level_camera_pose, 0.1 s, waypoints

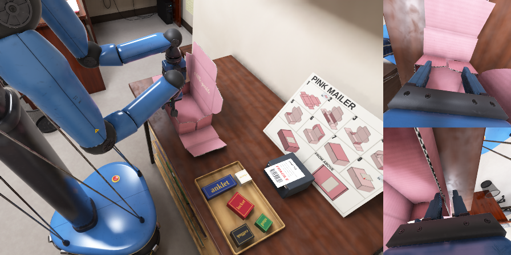R -87 698 731, -18 90 41, -91 1 -41, 29. L -58 682 856, 1 100 0, 91 -1 40, 74. Base. Camera 764, 2 76 65, 100 -3 0
R478675433482590541409501459029 L486671464501600500591499540074 B500500500

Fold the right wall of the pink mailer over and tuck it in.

R479675433482590539409500458029 L486673464500600500591500541074
